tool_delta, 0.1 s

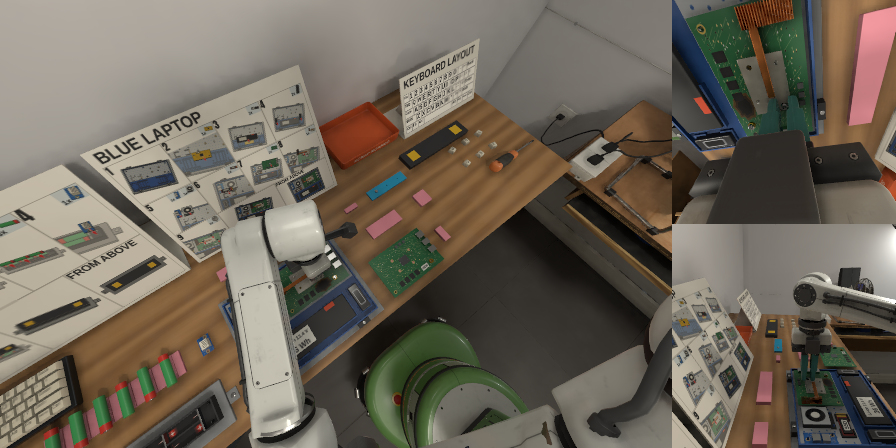R -55 526 113, 0 100 0, -56 0 83, 12. Base. Head -35 68. Camera 569, 0 93 38, 100 0 0

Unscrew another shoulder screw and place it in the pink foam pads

R500499501499499559500 B500500500
